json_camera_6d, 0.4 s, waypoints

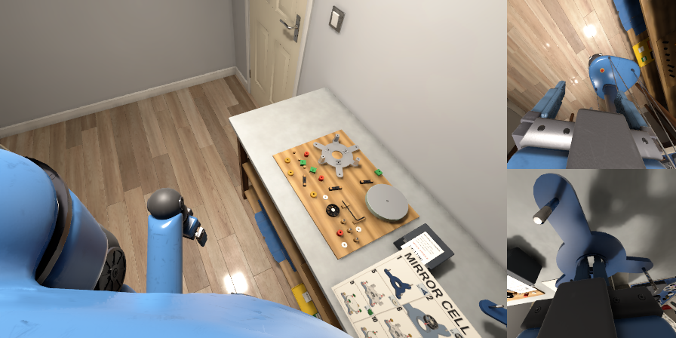R 736 424 628, -27 61 75, 31 79 -53, 11. L -201 204 737, 0 56 83, 95 26 -17, 94. Base. Camera 881, 0 -56 -83
{"right": {"position": [0.736, 0.424, 0.628], "rotation": [0.910, -0.092, 0.404, 0.314, 0.790, -0.527], "gripper": 0.011}, "left": {"position": [-0.201, 0.204, 0.737], "rotation": [0.310, -0.791, 0.528, 0.951, 0.259, -0.170], "gripper": 0.094}, "base": [0.000, 0.000, 0.000]}

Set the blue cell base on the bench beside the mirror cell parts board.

{"right": {"position": [0.703, 0.356, 0.659], "rotation": [0.877, -0.154, 0.454, 0.398, 0.763, -0.509], "gripper": 0.026}, "left": {"position": [-0.203, 0.204, 0.738], "rotation": [0.310, -0.791, 0.528, 0.951, 0.257, -0.173], "gripper": 0.094}, "base": [0.000, 0.000, 0.000]}
